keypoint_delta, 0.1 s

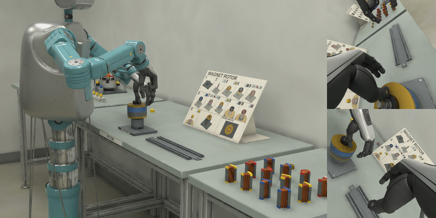R -61 338 1972, 0 100 0, 62 0 78, 29, tips 15 16 124, 15 77 126, 7 43 74. L -94 406 2145, 0 100 -1, -81 0 59, 33, tips 10 -30 122, 21 -78 125, 4 -79 125. Base. Camera 551, 0 20 98, 100 -1 0

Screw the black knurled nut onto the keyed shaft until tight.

R499500501498500495503500503t499500500i500500500m499501499 L489502514490499506507500494t510512502i500500500m500501500 B500500500
